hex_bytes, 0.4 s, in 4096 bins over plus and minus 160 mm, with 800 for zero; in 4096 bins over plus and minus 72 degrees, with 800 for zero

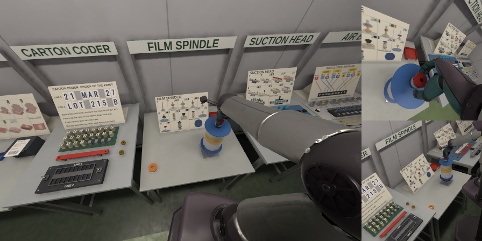R 213 492 441, -1 100 -1, 49 1 87, 53, tips 15 12 124, 24 81 126, 6 81 125, -10 40 66, -21 39 59. Base. Head 13 48. Camera 827, 0 74 67, 100 0 0

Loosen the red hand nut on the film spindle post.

8008037FD800801C9370C800800800800800800800800800800800800800800800800800800800800
